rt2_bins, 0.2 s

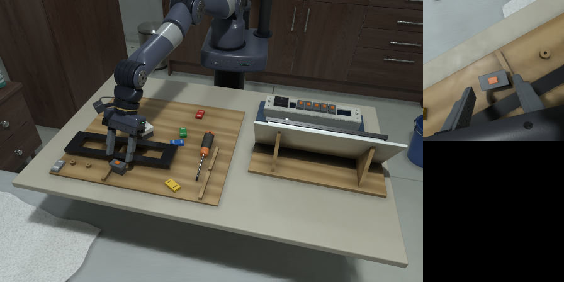R 813 -226 66, 43 -14 -89, -31 -95 0, 56. Base. Camera 1483 125 715, -76 -10 -64, -14 99 0

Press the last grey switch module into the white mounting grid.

0 134 126 115 128 128 128 125 128 128 128
